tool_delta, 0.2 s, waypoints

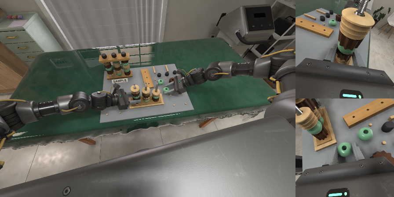R 123 574 435, -77 64 3, 4 0 100, 43. L -63 537 349, 83 41 36, 40 0 -92, 45. Camera 605, 0 84 54, 100 0 0

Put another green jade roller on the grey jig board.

R500500500500500500510 L497500502500499500490
